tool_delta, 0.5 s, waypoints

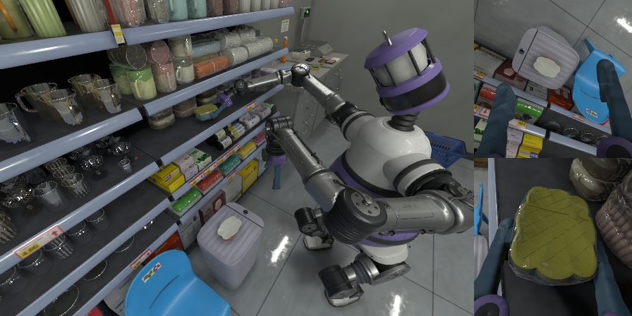R -147 494 987, -78 42 -46, -50 0 86, 86. L 130 544 558, 0 100 0, 14 0 -99, 100. Camera 1436, 0 63 77, 100 1 0

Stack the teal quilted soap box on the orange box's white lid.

R442361398521500490479 L500500500
